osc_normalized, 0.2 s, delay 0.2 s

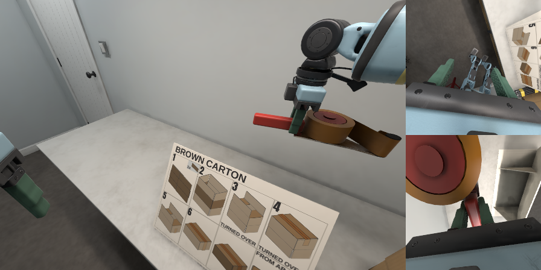R 565 -253 1133, 0 0 -100, -94 35 0, 22. L 307 284 1140, 0 0 -100, 32 -95 0, 77. Base. Head 0 34. Camera 189 0 1360, 83 0 -56, 0 -100 0

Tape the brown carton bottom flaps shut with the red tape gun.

[0.000, 0.000, 0.000, 0.000, 0.000, 0.000, 0.99, 0.000, 0.000, 0.000, 0.000, 0.000, 0.000, -0.41, -0.004, -0.017, -0.178, 0.000, 0.000]
